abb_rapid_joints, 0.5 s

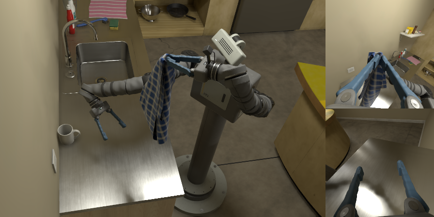R joints 106 -6 120 72 33 155 153, 611 -270 150, 7 83 -55, 100 -8 0, 109. L joints 127 6 -36 26 -102 104 -62, 555 -14 764, 17 -96 -21, -99 -17 0, 2. Camera 1343 523 1567, -55 -38 -75, -64 76 8
T_ROB_R: MoveAbsJ [105.7,-6.3,119.9,71.8,33.2,155.3,153.1], vmax, fine, tool0;
T_ROB_R: g_MoveTo 109.0;
T_ROB_L: MoveAbsJ [127.3,6.0,-36.1,25.5,-101.7,104.0,-61.9], vmax, fine, tool0;
T_ROB_L: g_MoveTo 1.7;

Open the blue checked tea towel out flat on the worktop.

T_ROB_R: MoveAbsJ [105.2,-6.1,120.3,71.2,34.0,155.8,153.1], vmax, fine, tool0;
T_ROB_L: MoveAbsJ [128.7,4.8,-35.4,21.9,-101.1,103.1,-63.3], vmax, fine, tool0;
T_ROB_L: g_MoveTo 3.8;
